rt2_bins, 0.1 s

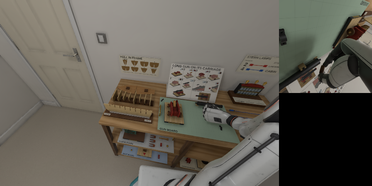R 616 -281 879, 96 -17 -23, 4 88 -46, 12, tips 22 43 177, 21 90 179, 9 63 92, -14 60 82, -31 59 74. Base. Camera 23 166 1538, 71 9 -69, 13 -99 0

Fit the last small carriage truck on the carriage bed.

0 128 133 129 108 121 142 255 128 128 128 128 127 128 128 128 128 128 128 128 128 128 128 128 128 128
